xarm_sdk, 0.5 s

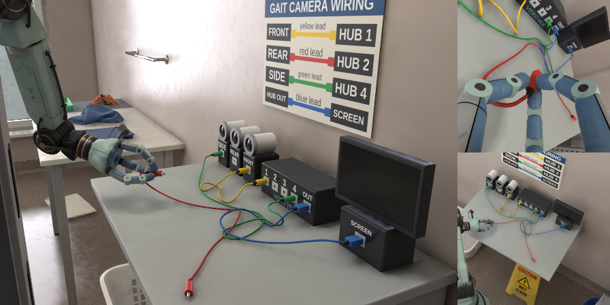R 457 140 87, 75 -57 -33, -41 -80 45, 8, tips 0 -14 145, 10 6 144, -9 7 145. Base. Camera 166 -791 427, 45 84 -29, 88 -47 0
arm.set_servo_cartesian([457.3, 139.7, 87.0, 126.3, -56.4, 21.3])
arm.set_gripper_position(49)
arm.move_thumb(0.0, -13.8, 145.4)
arm.move_index(9.9, 5.6, 144.3)
arm.move_middle(-9.1, 6.6, 145.0)
base.move(0.0, 0.0, 0.0)

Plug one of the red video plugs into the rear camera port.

arm.set_servo_cartesian([532.9, 209.5, 88.9, 126.5, -54.5, 39.1])
arm.set_gripper_position(61)
arm.move_thumb(2.0, 4.4, 135.4)
arm.move_index(-19.1, -10.4, 118.3)
arm.move_middle(12.9, -3.4, 130.0)
base.move(-0.1, 0.0, 0.0)
